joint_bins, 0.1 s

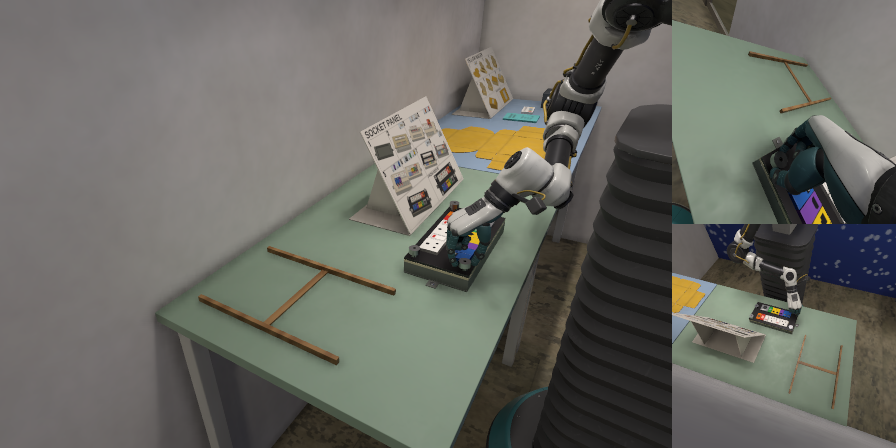R joints -45 18 123 -24 -62 75, 190 -364 67, 1 -1 -100, 63 -78 1, 15, tips 16 25 125, 15 66 126, 7 44 70, -10 42 63, -22 41 57. Torso joints 454. Base. Camera 963 -96 599, -69 -54 -48, -60 80 -4

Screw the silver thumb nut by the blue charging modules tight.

128 128 128 128 128 128 39 123 130 129 133 127 129 128 128 128 128 128 128 128 128 128 128 128 128 128
